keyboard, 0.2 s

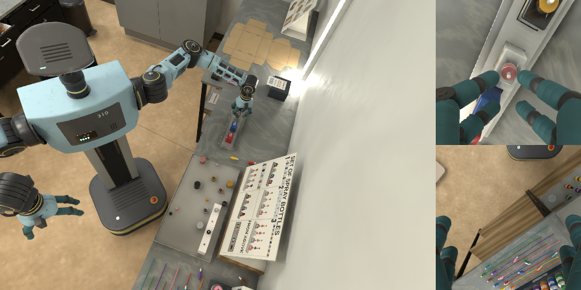R -369 799 190, 0 100 0, 85 0 52, 112, tips 19 -66 131, 19 66 131, -19 66 131, -19 -66 131. L 261 1098 845, 0 100 0, 99 0 14, 17, tips 19 16 131, 19 -17 131, -19 -16 131, -19 16 131. Base. Camera 1198, 11 86 50, 99 -13 0

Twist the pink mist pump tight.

L> d6 w4 q24
